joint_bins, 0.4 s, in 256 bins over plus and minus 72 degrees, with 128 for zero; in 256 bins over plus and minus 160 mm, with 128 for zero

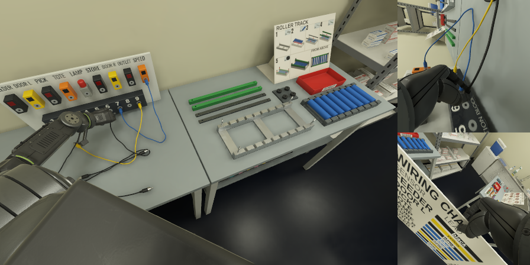R joints 41 113 -43 65 109 -72 -7, 287 -726 1273, -16 11 -98, 83 -52 -19, 0, tips 12 33 104, 18 43 105, 3 43 104, -11 41 102, -23 41 92. L joints -19 55 11 73 105 -27 -113, 432 599 917, 47 49 -74, -72 70 0, 1, tips 11 -30 105, 15 -50 106, 6 -37 53, -8 -36 47, -18 -35 43. Torso joints 872. Base. Head 23 54. Camera 118 27 1532, 53 23 -81, 39 -92 0

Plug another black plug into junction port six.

128 128 128 128 128 128 128 0 128 128 128 128 128 128 128 128 128 128 128 128 128 128 128 136 126 126 120 129 124 122 0 129 129 129 128 127 128 128 128 128 128 128 128 128 128 128 128 128 128 128 128 128
